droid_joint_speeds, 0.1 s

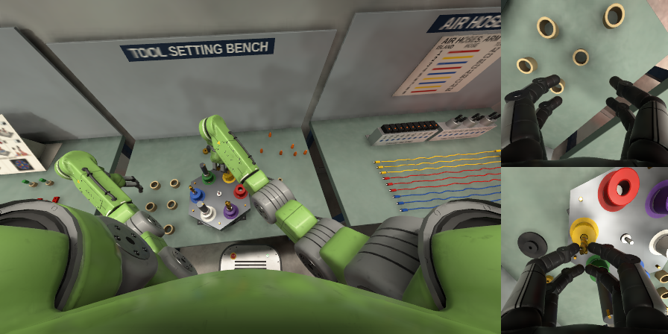R joints -38 19 40 44 133 130 6, 493 127 181, 0 0 -100, -97 26 0, 10, tips 18 -14 146, 18 13 146, -18 8 145, -18 -8 145. L joints 51 -9 64 48 47 -129 -49, 360 536 160, 0 0 -100, -71 71 0, 71, tips 18 43 146, 18 -43 147, -18 -43 147, -18 43 147. Torso joints 827. Base. Head 0 60. Camera 101 3 856, 50 0 -87, 0 -100 0

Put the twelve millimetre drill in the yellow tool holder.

[0.14, -0.87, 0.87, 0.35, -0.46, 0.65, -0.60, 0.77, 0.000, -0.060, 0.000, 0.000, 0.064, -0.001, 0.000, 0.075, 0.005, 0.000, -0.076, 0.005, 0.00, -0.02, 0.02, 0.01, 0.00, -0.01, 0.01, 0.44, 0.000, 0.000, 0.000, 0.000, 0.000, 0.000, 0.000, 0.000, 0.000, 0.000, 0.000, 0.000, 0.000, 0.000, 0.000, 0.00, 0.00, 0.00]
